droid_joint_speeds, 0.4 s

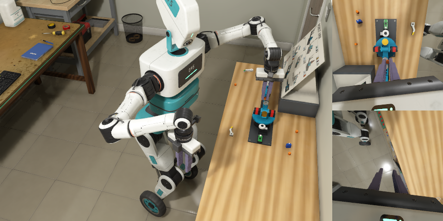R joints 109 75 -86 101 -80 110 -52, 400 -420 1064, 0 0 -100, 98 -17 0, 35. L joints 110 47 -101 102 -76 91 -7, 457 224 1008, 0 0 -100, -87 -48 0, 12. Torso joints 355. Base. Camera 882 -1102 2110, -47 58 -67, 79 61 -4

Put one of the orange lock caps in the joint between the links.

[0.00, 0.00, 0.00, 0.00, 0.00, 0.00, 0.00, 0.72, 0.00, 0.57, 0.03, 0.18, -0.12, 0.13, -0.67, 1.00, 0.000, 0.000, 0.000, 0.000]
